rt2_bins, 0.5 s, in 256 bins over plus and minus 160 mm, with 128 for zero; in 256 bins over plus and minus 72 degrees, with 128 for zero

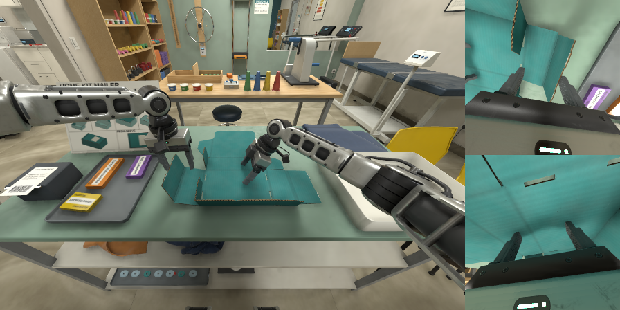R 539 -49 18, -1 47 -89, -100 -2 0, 89. L 483 171 104, 0 -6 -100, -1 100 -6, 71. Base. Head 0 40. Camera 123 0 448, 77 0 -64, 0 -100 0

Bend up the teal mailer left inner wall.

0 128 128 128 128 128 128 51 128 77 158 128 128 128 126 128 128 128 128 128
